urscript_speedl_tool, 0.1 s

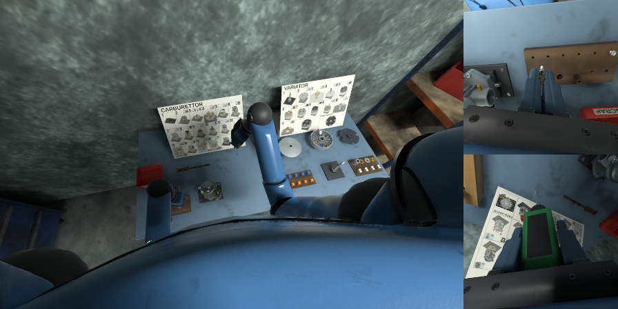R 28 642 404, -25 95 20, -62 0 -79, 46. L -241 824 172, 3 100 -2, -100 3 6, 8. Base. Camera 930, 0 89 46, 100 0 0

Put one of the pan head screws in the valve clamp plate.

speedl(in_tool([0.000, 0.000, 0.000, 0.00, 0.00, 0.00]), a=5) # right
rq_move(168) # right
speedl(in_tool([-0.078, -0.202, -0.095, -0.03, -0.03, 0.68]), a=5) # left
rq_move(254) # left
set_base([0.000, 0.000, 0.00])
